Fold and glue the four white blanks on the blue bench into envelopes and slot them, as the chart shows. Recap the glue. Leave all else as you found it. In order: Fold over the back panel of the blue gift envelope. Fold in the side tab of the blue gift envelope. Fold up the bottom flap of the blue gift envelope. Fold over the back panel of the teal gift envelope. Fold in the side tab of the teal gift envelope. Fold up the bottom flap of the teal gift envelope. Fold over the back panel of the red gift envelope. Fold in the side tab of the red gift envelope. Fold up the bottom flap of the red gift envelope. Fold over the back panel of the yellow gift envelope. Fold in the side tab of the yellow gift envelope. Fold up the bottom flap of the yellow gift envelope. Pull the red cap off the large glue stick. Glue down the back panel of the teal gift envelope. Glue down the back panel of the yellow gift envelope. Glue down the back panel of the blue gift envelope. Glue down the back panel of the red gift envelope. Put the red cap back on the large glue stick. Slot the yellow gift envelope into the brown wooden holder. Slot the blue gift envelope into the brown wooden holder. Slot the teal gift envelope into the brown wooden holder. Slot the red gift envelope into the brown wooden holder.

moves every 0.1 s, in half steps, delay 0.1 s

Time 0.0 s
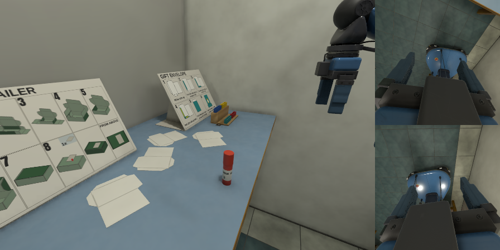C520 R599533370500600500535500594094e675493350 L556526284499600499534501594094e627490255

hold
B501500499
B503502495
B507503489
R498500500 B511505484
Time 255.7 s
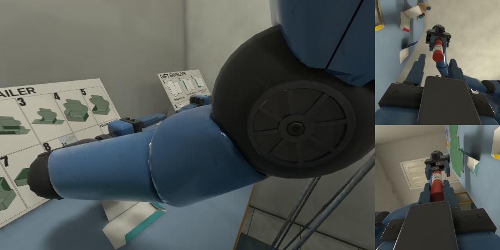C520 R493540370442501419500600501026e584507370 L484540355558501582501400500051e517507280

R500500500
hold
hold
L516500523
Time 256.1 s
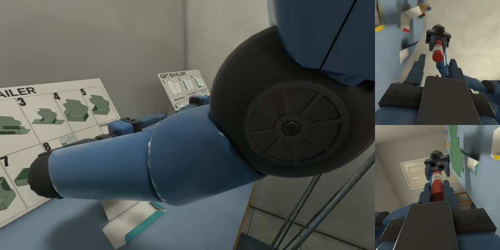C520 R493540370442501419501600501026e584507370 L484540355558501582501400500051e517507280

L534500547
L542498555
L539498550
L525500531
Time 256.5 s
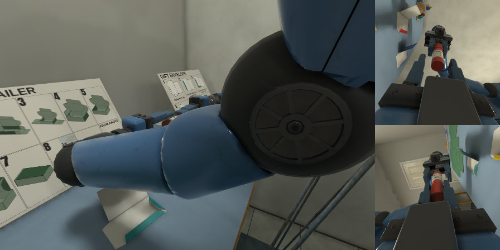C520 R493541370442501419501600501026e584507370 L491540364558501582501400501051e520507281

hold
hold
hold
hold
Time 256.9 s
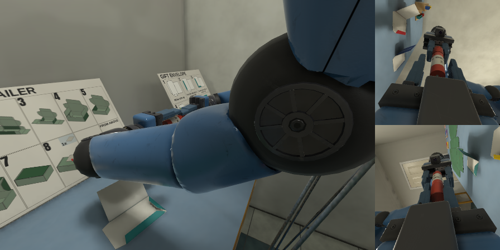C520 R493540370442501419501600501026e584507370 L493540367558501582501400500051e521507281

hold
L502498500
hold
hold
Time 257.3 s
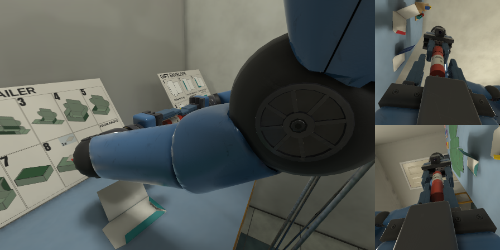C520 R493540370442501419501600501026e584507370 L493540367558501582501400500051e521507281

hold
L500500500500500500460
L500500500500500500460
L500498500500500500460
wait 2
L500500498500500500462
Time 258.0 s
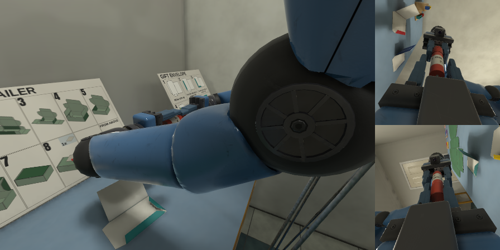C520 R493540370442501419501600501026e584507370 L493540367558501582501400500031e521507281

hold
L500500500
hold
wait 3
R505500507
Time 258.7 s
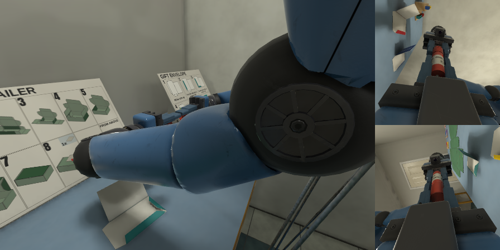C520 R493540370442501419500600501026e584507370 L493540367558501582500400500025e521507281

R513500517
R524500533
R531500542
R523500529
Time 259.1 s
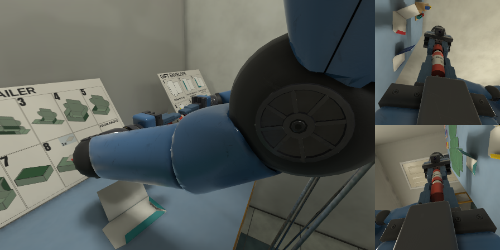C520 R497541375441501419501600500026e585507372 L492540367558501582501400500025e521507281

R508500510500498500500
hold
hold
hold
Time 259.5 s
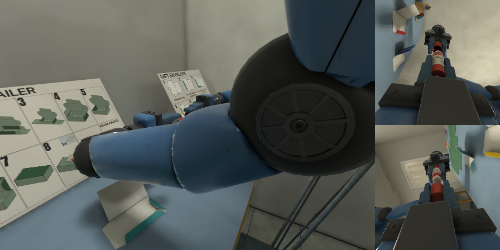C520 R499541377442501418501600500026e584507373 L493540367558501582501400500025e521507281

hold
R500498500
hold
R500498498
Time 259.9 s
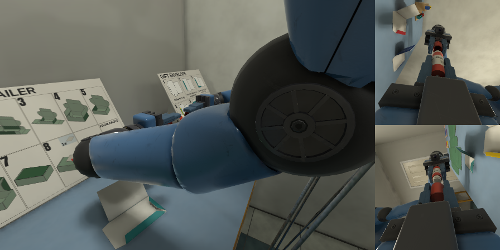C520 R499541377442501418501600500026e584507373 L493540367558501582501400500025e521507281

hold
hold
hold
R483512491519502487500 L495512475481502515500
R467526480538504473500 L487526449460504529500
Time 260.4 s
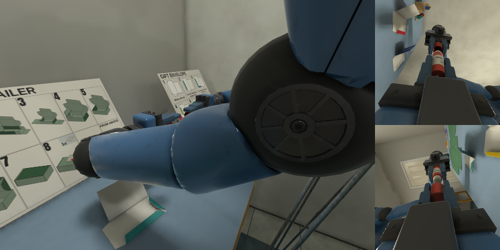C520 R499540377442501418501600500026e584507372 L493540367558501582500400500025e521507281

R464530473543504467500 L484528436455504534500
R464530473543504467500 L484528436455504534500
R464530477545504468500 L484530436453504534500
R463530479545504468500 L481532437453504534500
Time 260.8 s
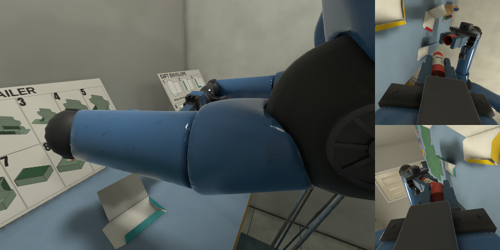C520 R490547371446542427526591533026e586508367 L489547353554544572527410535025e529508275

R463530481543506467500 L479530437454504536500
R465528481543506465500 L480526435454504536500
R467526481543504465500 L479524431454504536500
R467524481543504465500 L479524429454504536500
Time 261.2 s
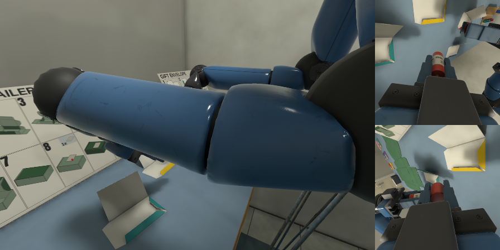C520 R482554367459576449548565558026e580507367 L484553339538578550549437560025e534508273

R467524481543504465500 L477524428454504536500
R467522481541504465500 L477522430454504538500
R469520482541504465500 L477520430454504538500
R473516483539502467500 L480518435459504535500
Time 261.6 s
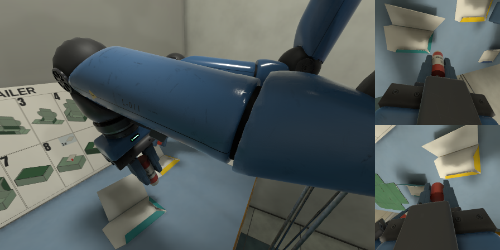C520 R475559363481596478563529572026e563502364 L479558323514597519563477574025e539508270

R484508489524502480500 L487510461475504522500
L496502487490502508500
R502500500500500498500
hold
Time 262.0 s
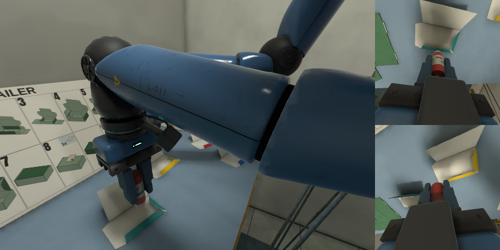C520 R472561361493599492567510574026e556499362 L476560316501600503567497575025e541508268

hold
L500522531500500502500
L501544561499500504500
L500550573499500506500
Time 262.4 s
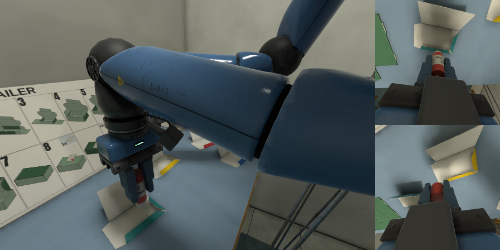C520 R472561361494600492567510574026e556499362 L477563321500600502567498575025e538508269

L499546569499500506500
L500540545
L501532515
L502518500
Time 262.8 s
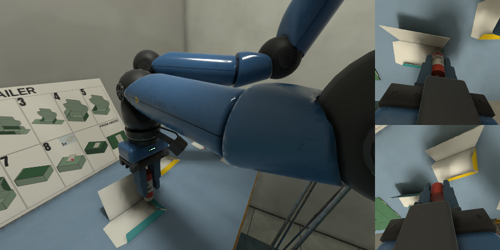C520 R472561361494600492567510574026e556499362 L476572333497600501567501575025e533508273

hold
hold
hold
hold
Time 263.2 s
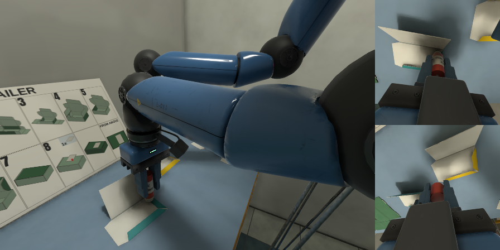C520 R472561361494600492567510574026e556499362 L476572333496600502567501575025e533508273

hold
hold
L505516493
L512516488
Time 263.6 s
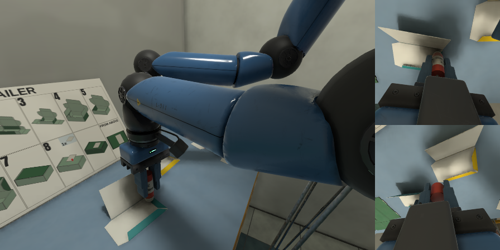C520 R472561361494600492567510574026e556499362 L476572333496600502567501575025e533508273

L520516481
L527516477
L527518475
L525518474
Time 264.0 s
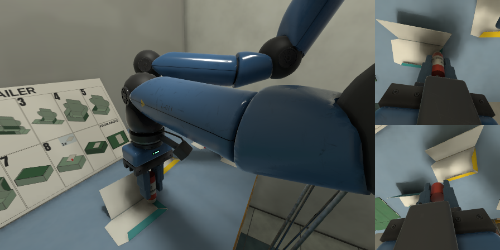C520 R472561361494599492567510574026e556499362 L479572331495600503567501575025e537508270

L525518476
L520518481
L513514486
L508498489
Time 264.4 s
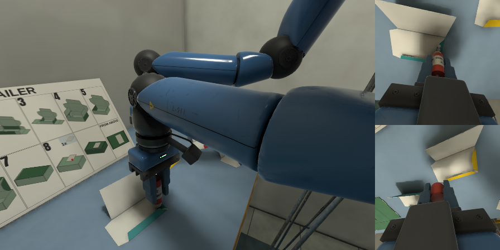C520 R472561361494600492567510574026e556499362 L482572328495600503567501575025e539508267

L506482489
L504480478501500494500
L506490467502500490500
L505506474
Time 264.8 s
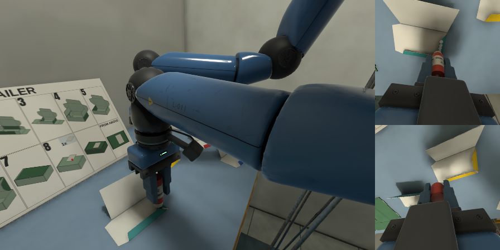C520 R472561361494600492567510574026e556499362 L484570324499600503567498575024e541508266

L504518491500500498500
L502522498
L500520500
L497516495
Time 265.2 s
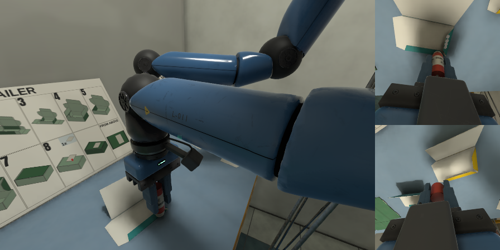C520 R472561361494600492567510574026e556499362 L484572322501600503567497575024e542508265

L492516490
L485516483
R494506499 L480516476
R488522488 L479516474
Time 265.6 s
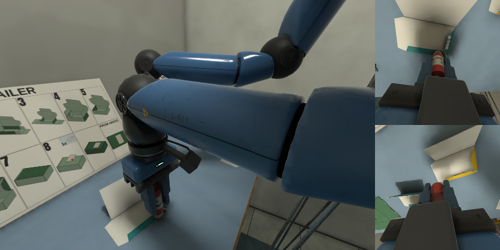C520 R472561361494599492567510574026e556499362 L482572320501600504567496574024e542508266

R481536474 L481516474
R481528472 L482516474
R486510477 L482516474
R488502479500500502500 L482516474
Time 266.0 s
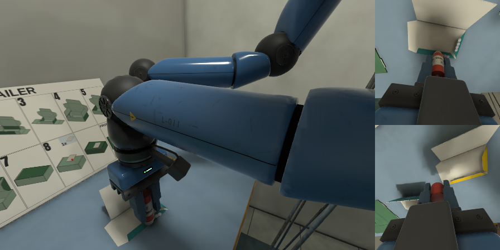C520 R469566356494600492567510574026e552497361 L478572316501600504567496574024e542508267

R488504479 L484518475
R486506479 L482518474
R486504479 L481518472
R485504481 L481518472
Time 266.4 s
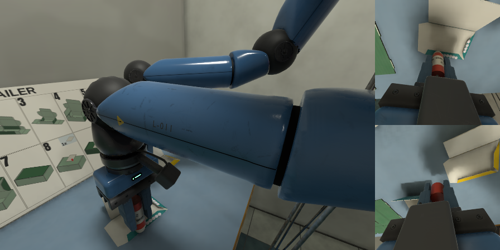C520 R467567352493599492567510574026e549496359 L475572312501600504567496574024e542508268

R485506483 L482516474
R490504488 L489516482
hold
hold
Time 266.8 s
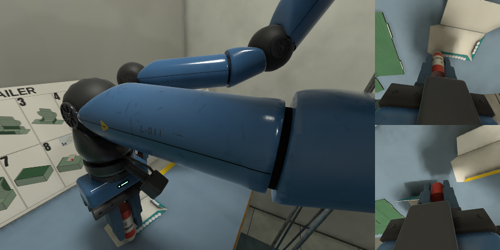C520 R465568349493599492567510574026e547494358 L472572308501600504567496574024e541508269

L499516494
hold
hold
R494502499
R494504499
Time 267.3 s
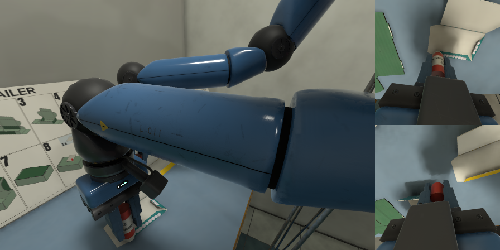C520 R465568349493599492567511574026e547494358 L472572308501600504567496574024e541508269

hold
hold
hold
R519494485
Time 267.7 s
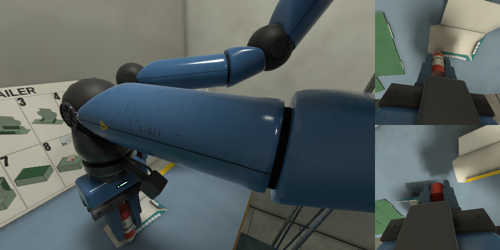C520 R464568349493599492566511574026e547494358 L472572308501600504567496574024e541508269

R540488469
R546488464
R539488465
R538492462
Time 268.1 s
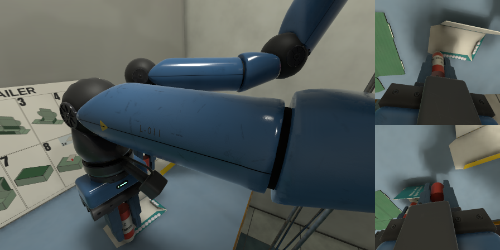C520 R474565342493599492567511574026e557500356 L471572308501600504567497574024e541508269

R538498460
R537502466
R530504473 L501512496
R517506483 L502492498
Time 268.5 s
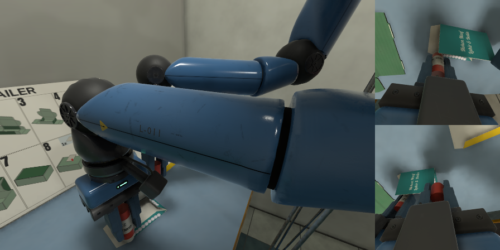C520 R482565334493599492566510574026e564503354 L471572308501600504567497574024e541508269

R505506493 L504464499
R501504496 L503428496
R505506495 L503410486
R514510490502500498500 L488424465
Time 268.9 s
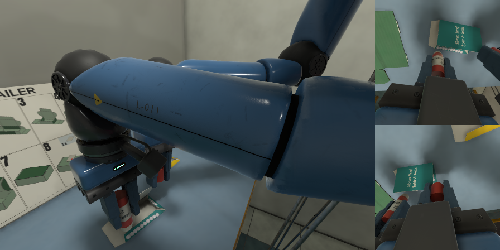C520 R482566333493599492567510574026e565503354 L472562307501600503567497575024e542508268

R519516487505500495500 L467448447
R517520485507500493500 L450474433
R513522486507500493500 L442492430
R510526488507500493500 L462500454
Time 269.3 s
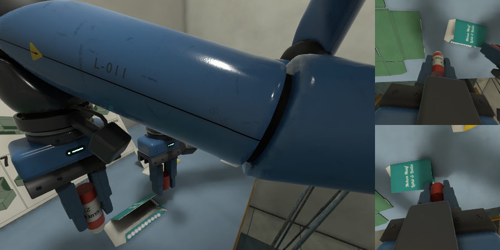C520 R487570330498600497567504574026e565503352 L463552293502600504567496575024e538508272

R508528491507500495500 L487500483
R507528495 L498500498
R507528497
R504522499
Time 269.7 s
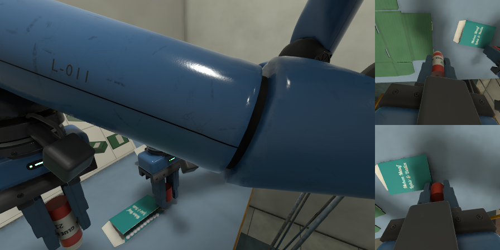C520 R488576329500600500567500574026e563502351 L461552291501600503567497575024e537508272

R500514500
hold
R500506500
R500502500
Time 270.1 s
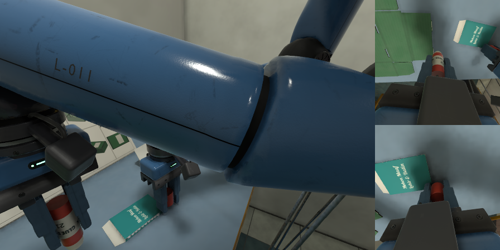C520 R488578328500600500567500574026e563502351 L461552291501600503567497575024e537508272

R500502500
R500502500
hold
R500504502
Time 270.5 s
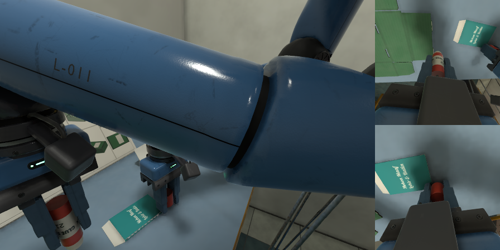C520 R488579328500600500567500574026e563502351 L461552291501600503567497575024e537508272

hold
R500504500
R500504500
hold
R500506500
hold
